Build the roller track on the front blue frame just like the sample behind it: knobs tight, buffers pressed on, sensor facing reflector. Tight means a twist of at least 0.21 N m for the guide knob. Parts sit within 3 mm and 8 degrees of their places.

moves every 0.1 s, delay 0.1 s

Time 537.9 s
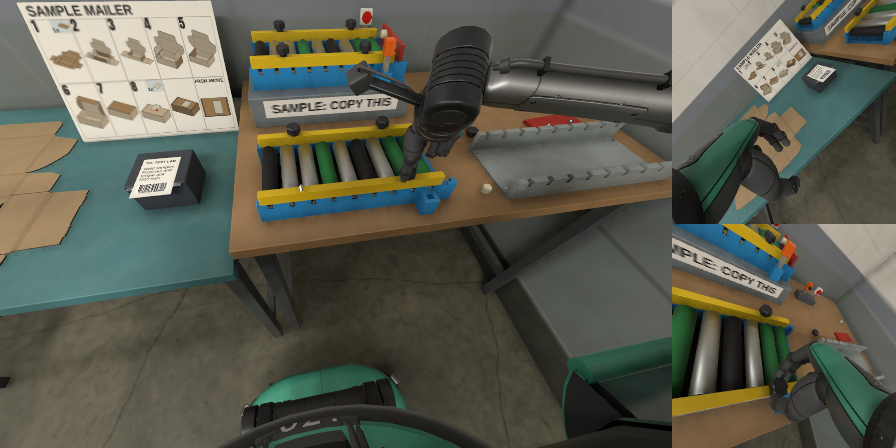C554 R535575337500600500541500591025t517523624i525562626m510564626r490543556l478542551e607527288 L352546257500600501498501400046t515484624i524422626m507423625r490460566l478461559e385553183 E490545

Ri500501499m501502499
Rt500495499i500506499m500506499r500499501l500499501
Rt498492500i500514499m499512499r500500503
Ri499515500m498511500r500499504l501498505
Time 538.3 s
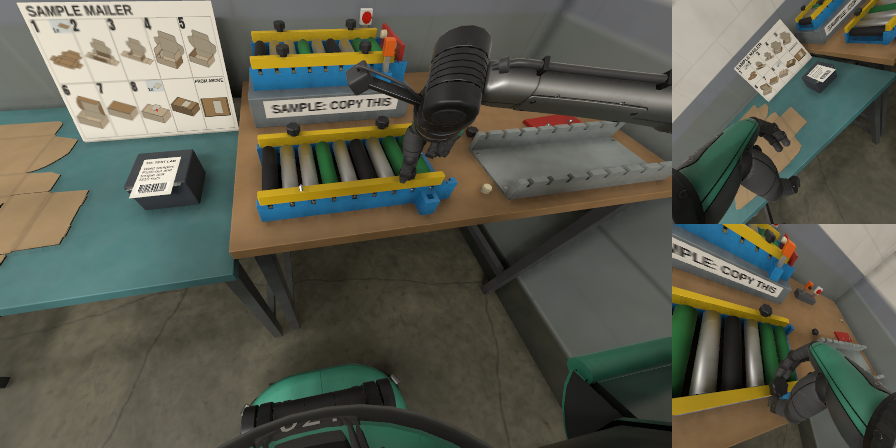C554 R535575337500600500542500591033t518520624i525566625m511569625r490542557l478541551e607527288 L353546257500600501498501400046t515484624i524422626m507423625r490460566l478461559e385553183 E490545

Rt498497500i499509500m497506500r500498507l501499504
Rt499500500i499502500m497501500
Rt499501500m497500500r500499504l500500502
Rr500500502
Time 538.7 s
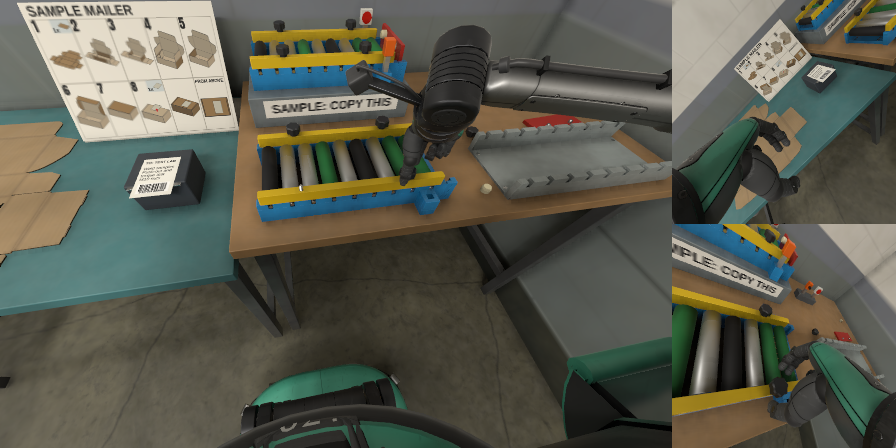C554 R535575337500600500542500591047t516515624i524578625m508578625r490540564l479540555e607527288 L353546257500600501498501400046t515484624i524422626m507423625r490460566l478461559e385553183 E490545

Rr500500502l500500502
R500498500l500500502
R500491500
R501484500l500500502
R506480505500501500500
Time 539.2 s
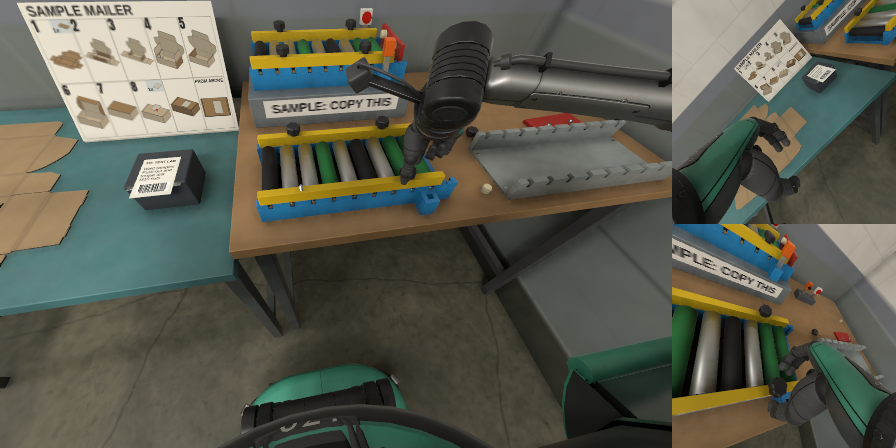C554 R535574337500600500542500591047t515516624i524578625m506578625r490540566l478540558e607526288 L352546257500600501498501400046t515484624i524422626m507423625r490460566l478461559e385553183 E490545

R513482511500503500500
R522489521500505500500
R530497529500506500500
R533501532500507500500
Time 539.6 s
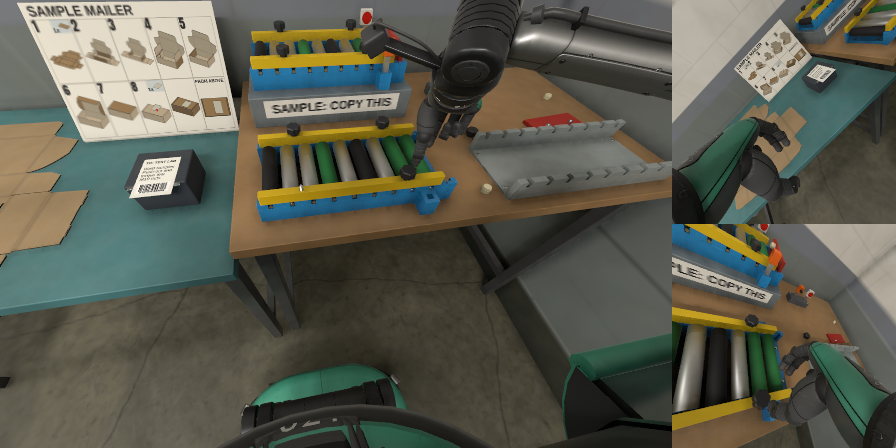C554 R541567342500600500545500589047t515516624i524578625m506578625r490540566l478540560e608525287 L353546257500600501498501400046t515484624i524422626m507423625r490460566l478461559e385553183 E490545

R534502532500507500500e505500494
R533502533501507500500e502499497
R532501534501507500500
R532502534501507500500l501499500
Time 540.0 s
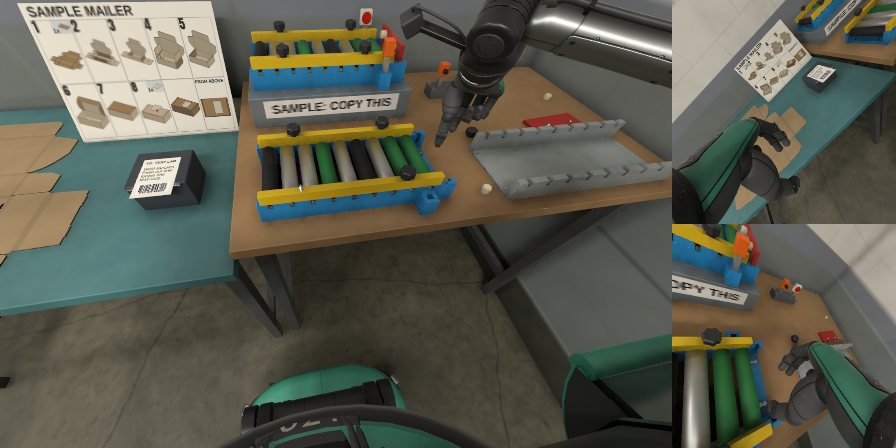C554 R555568356499600500554501584047t515516624i524578625m506578625r490540566l478540560e610526284 L352546257500600501498501400046t515484624i524422626m507423625r490460566l478461559e385553183 E490545

R533503533501507500500
R532506532501507499500
R531509532501505499500
R531511533500504500500e493501508
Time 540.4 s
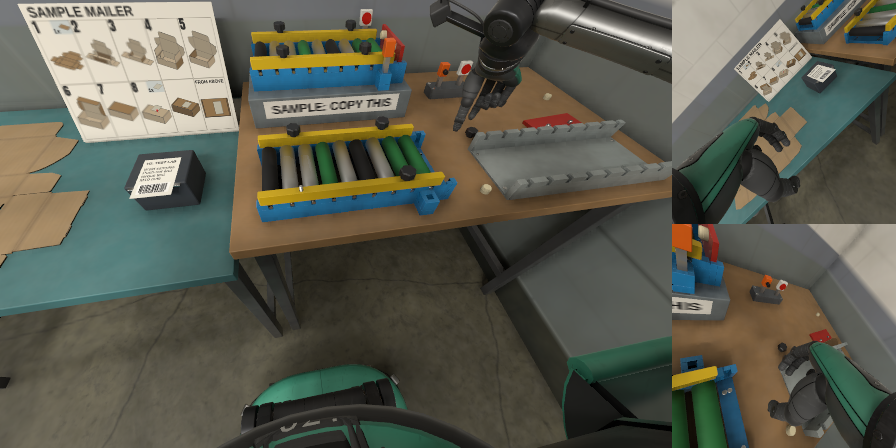C554 R569569371499600500563501578047t515516624i524578625m506578625r490540566l479539560e609527286 L352546257500600501498501400046t515484624i524422626m507423625r490460566l478461559e385553183 E490545

R533511533501505500500e492500509
R532511533501505500500
R531512532501504500500
R527511529501504499500
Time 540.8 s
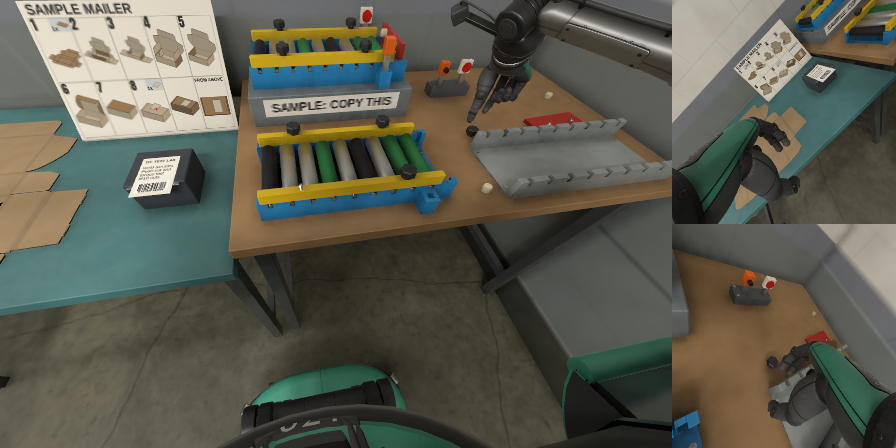C555 R583574385499600499568501573047t515516624i524578625m506578625r490540566l479539560e605527290 L353545257500600501498501400046t515484624i524422626m507423625r490460566l478461559e385553183 E490545

R523509526501504499500
R516507520
R511505514501502500500
R505503507
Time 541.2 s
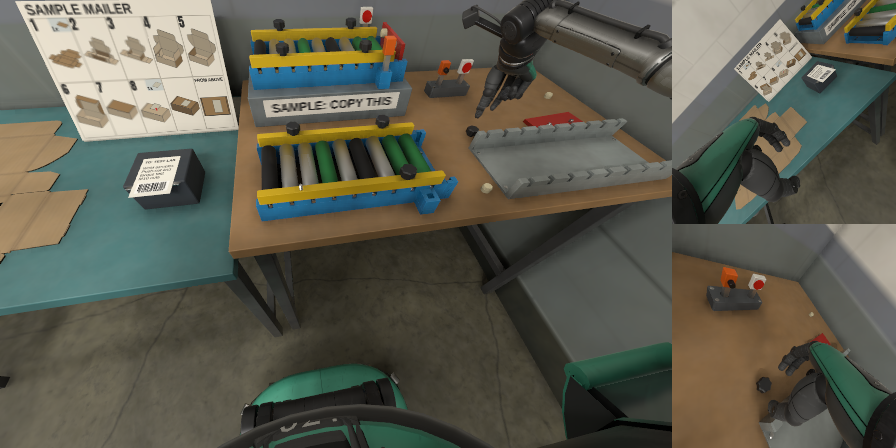C555 R594578396499600499572501570046t515516624i524578625m506578625r490540566l479539560e598529296 L353545257500600501498501400046t515484624i524422626m507423625r490460566l478461559e385553183 E490545

R501501502
hold
hold
Ri500501501m500499500
Rt500494501i499508502m499491497
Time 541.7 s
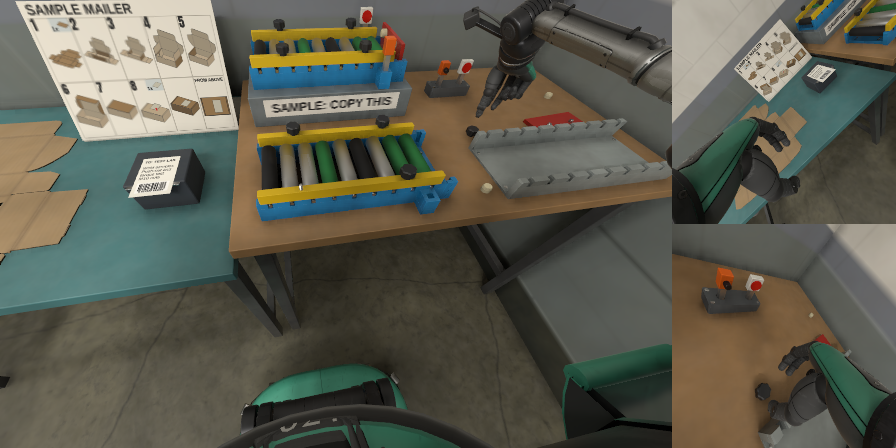C555 R595579398499600500572501569047t515516624i524578625m506578625r490540566l479539560e597529297 L353545257500600501498501400046t515484624i524422626m507423625r490460566l478461559e385553183 E490545

Rt500483501i496518501m499474480
Rt500478500i494520499m500468460
Rt500479498i494517498m500480460
Ri495511497m501493472
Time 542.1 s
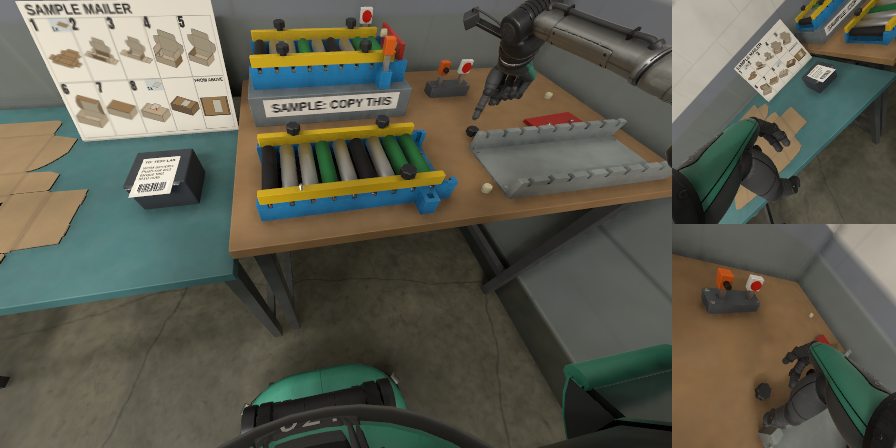C555 R595579398499600500572500569060t515497625i519597626m505546594r490540566l479539560e597529297 L353545257500600501498501400046t515484624i524422626m507423625r490460566l478461559e385553183 E490545

Rt500494498
Rm501499494
hold
hold
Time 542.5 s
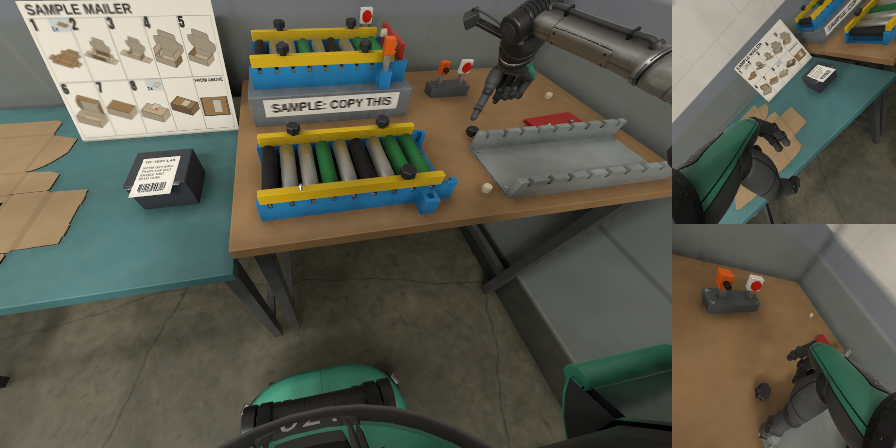C555 R595579398499600500572500569071t515488623i515605624m506544575r490540566l479539560e597529297 L353545257500600501498501400046t515484624i524422626m507423625r490460566l478461559e385553183 E490545

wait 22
R500500500t500502501i500498501
R500503500t500512502i500488502
R499506500t500517502i500483502
R499509500
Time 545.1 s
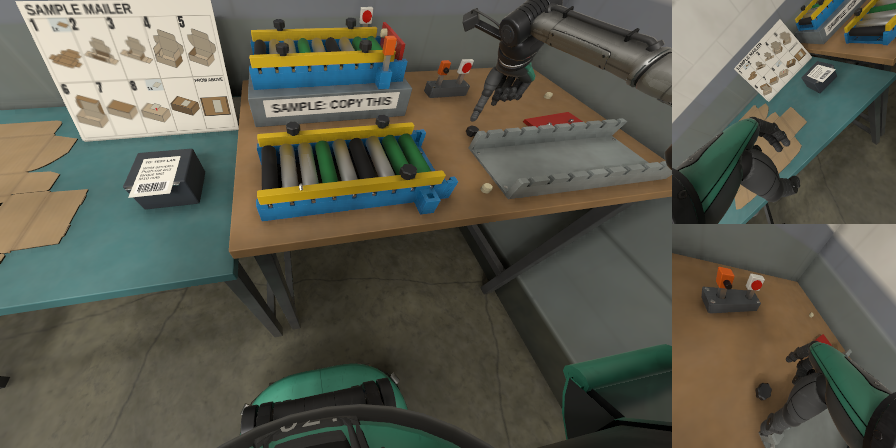C555 R595580398499600500572501569061t515495625i515597626m507544574r490540566l479539560e597529297 L353545257500600501498501400046t515484624i524422626m507423625r490460566l478461559e385553183 E490545

R499511500t500509500i500490500
R499513500t500509500i500490500
R499514500t500511500i500490500
R500514500t500503500i500498500
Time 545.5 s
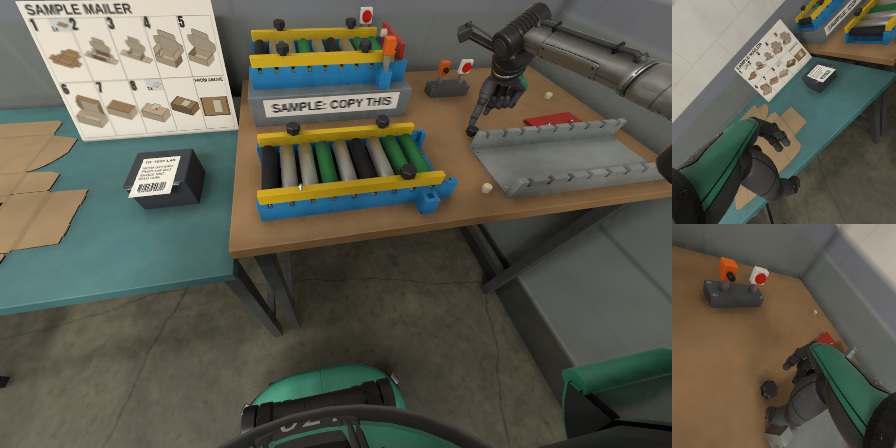C555 R594585398499600500572501569038t515509625i515582626m507544574r490540566l479539560e597531297 L353545257500600501498501400046t515484624i524422626m507423625r490460566l478461559e385553183 E490545

R500515500500501500500t501514498i501488498m500500498r500500498l500501498
R500514499t500500499i500498500m499500500r500500501l500501500e498501501
R499511500t500501500m500500501r500500501l500500501
R499507500r500500501
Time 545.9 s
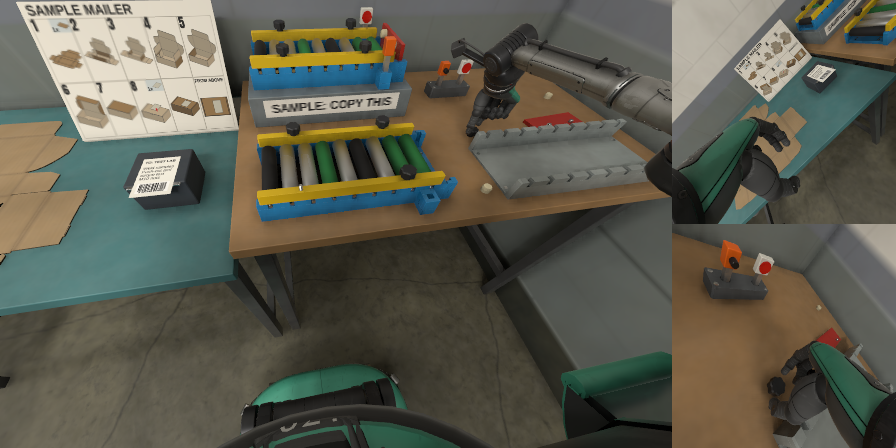C554 R594591398499600500573501568026t515518624i515575625m506544573r490540566l479540559e596534298 L353546257500600501498501400046t515484624i524422626m507423625r490460566l478461559e385553183 E490545

R499506499
hold
R500501500
hold
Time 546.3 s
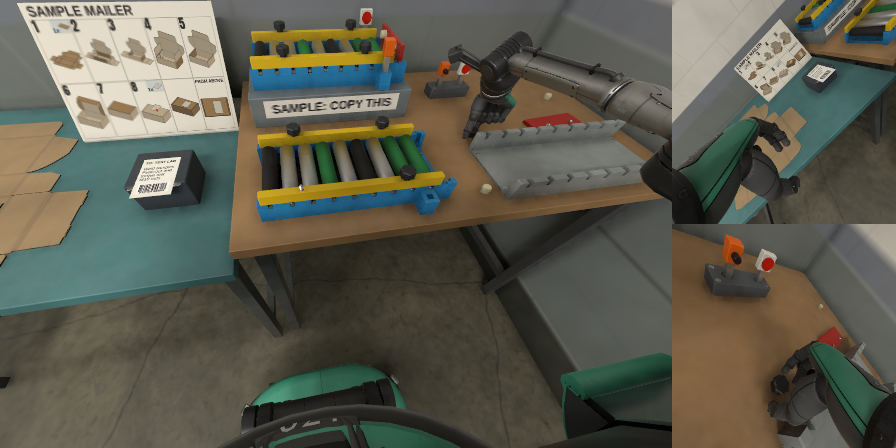C554 R594594398499600500573501568030t515516625i515577626m507544574r490540566l479539560e596534298 L352546257500600501498501400046t515484624i524422626m507423625r490460566l478461559e385553183 E490545

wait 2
Rt500507500i500494500
hold
Rt500506500i500494500
Rt500505500i500493500
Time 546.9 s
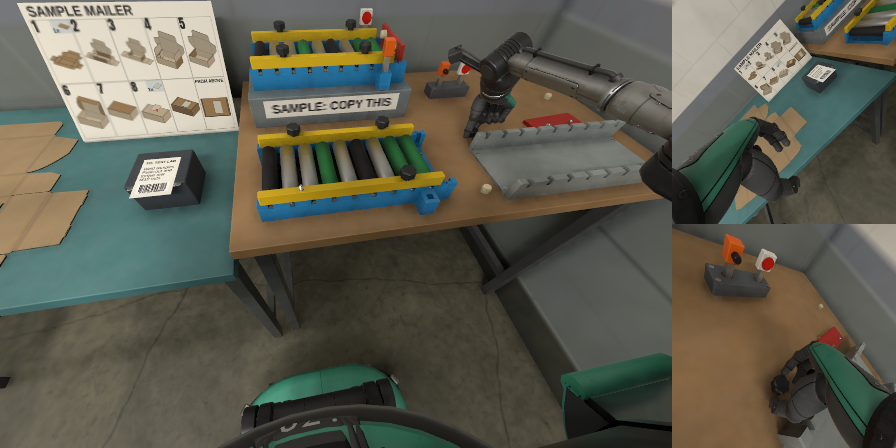C554 R594594398499600500573501568022t515521625i515572626m507544574r490540566l479539560e596534298 L352546257500600501498501400046t515484624i524422626m507423625r490460566l478461559e385553183 E490545

Rt500505500i500493500
Rt500505500i500493500
Rt500503499i500498499
Rt500507498i501492498m500500499r500500499l500500499
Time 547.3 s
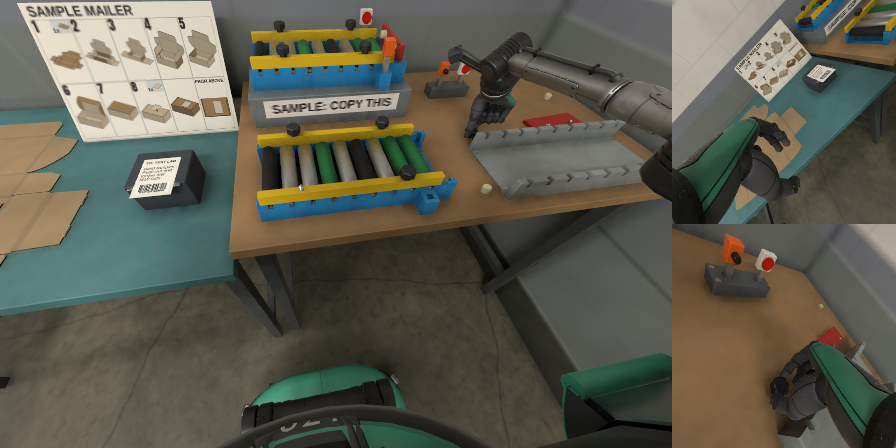C554 R594594398499600500573501568015t515525625i515567626m507544574r490540566l479539560e596534298 L352546257500600501498501400046t515484624i524422626m507423625r490460566l478461559e385553183 E490545

Rt501513497i502486496m500500497r500500497l500500497
Rt502518495i503481494l501500497
Rm500500497r500500497
Rt501519495m500500497r500500497l501501497
Rm500500497r500500497
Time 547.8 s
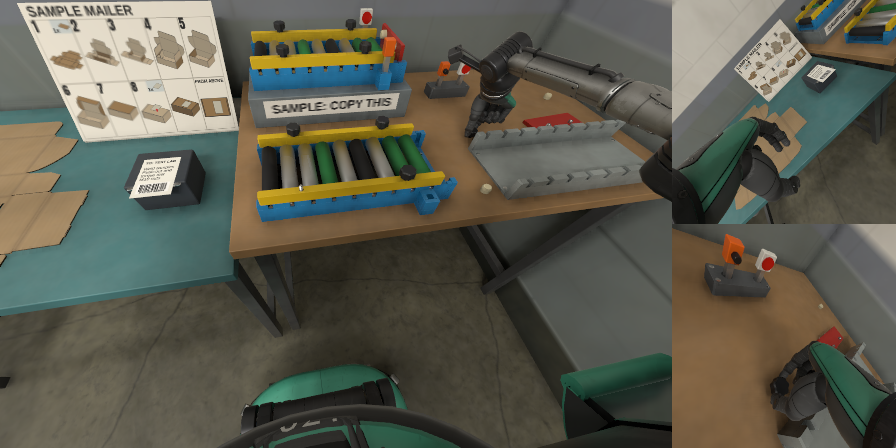C554 R594594398499600500573501568013t515526624i516565625m507544571r490540563l479539557e596534298 L352546257500600501498501400046t515484624i524422626m507423625r490460566l478461559e385553183 E490545

Rm500500497r500500497l500500498
Rt502518495m500500497r500500497l500500498
R500494500
R500485500m500500497r500501497l500501498
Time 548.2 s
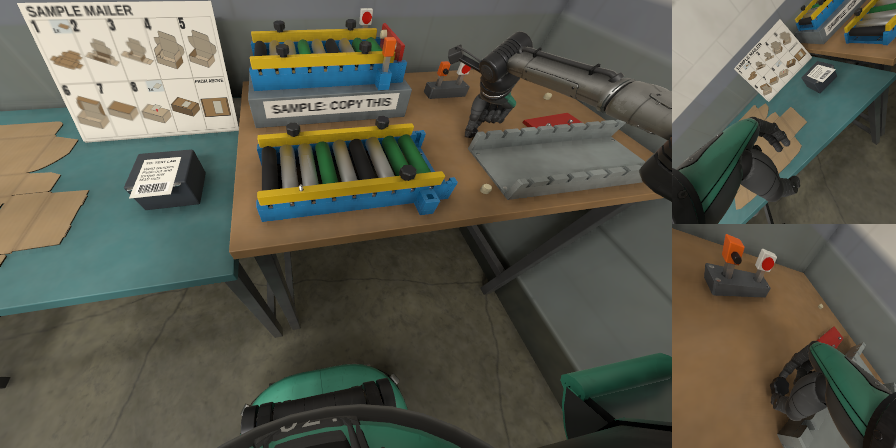C554 R594594398499600500573501568013t515526624i516565625m507544568r490540560l479540554e596534298 L352546257500600501498501400046t515484624i524422626m507423625r490460566l478461559e385553183 E490545

R500474499
R500465498m500500497l500501499
R496464495500498500500
R488468491500493500500m500501498r499501499l500501499
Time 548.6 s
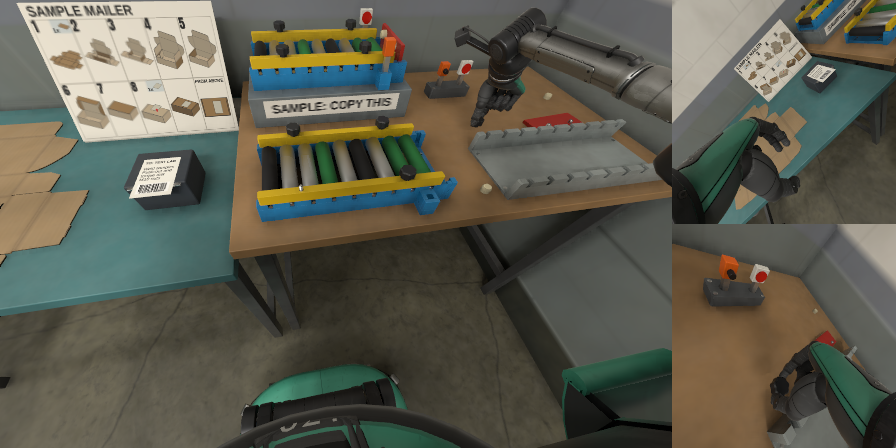C554 R594583398499600500573500568013t515526624i516565625m507544564r490541557l479541552e597531297 L352546257500600501498501400046t515484624i524422626m507423625r490460566l478461559e385553183 E490545

R482476486500489499500
R477483482500486500500
R475488480500485500500t503518495r500502499e516494485
R475490479500484500500
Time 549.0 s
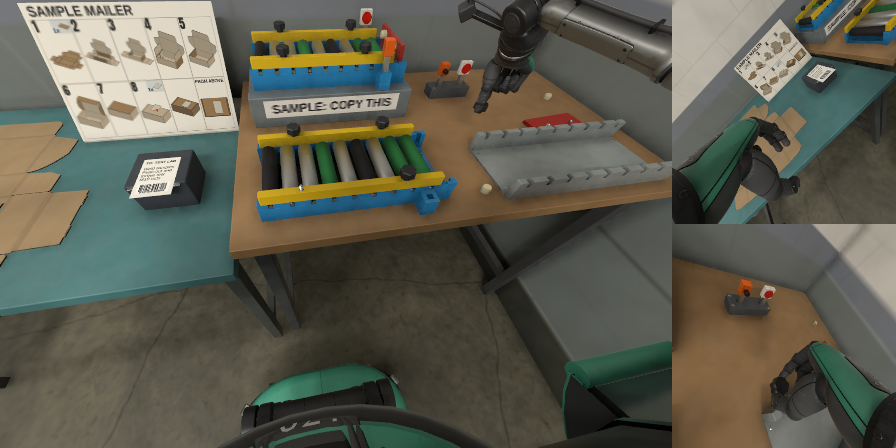C554 R587573392500600501562499578014t515526624i516565625m507545563r490542556l478542551e603528292 L352546257500600501498501400046t515484624i524422626m507423625r490460566l478461559e385553183 E490545

R474490479499484500500
R474491479499484501500
R472491479499484501500
R471492479500484500500
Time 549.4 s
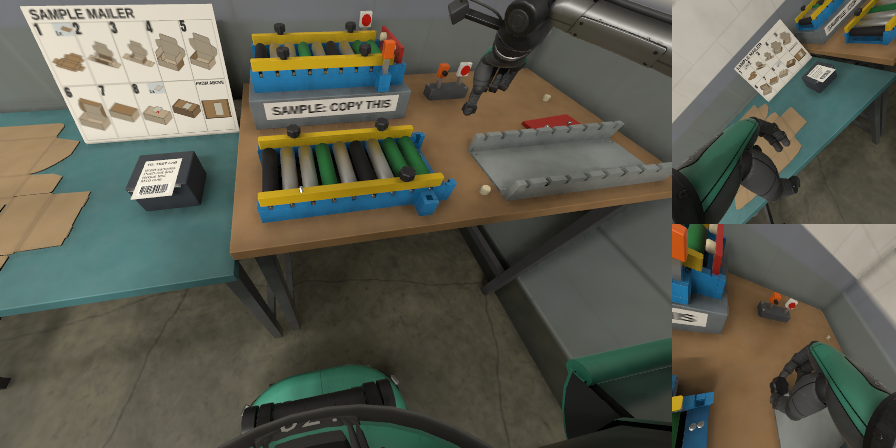C554 R575569383500600501542499591014t516526624i516565625m507545562r490543556l478542551e608527287 L352547258500600501498501400046t515484624i524422626m507423625r490460566l478461559e385553183 E490545

R470495480500485500500
R468498480499485501500
R467499480499484501500
R467499480500484500500e502497498
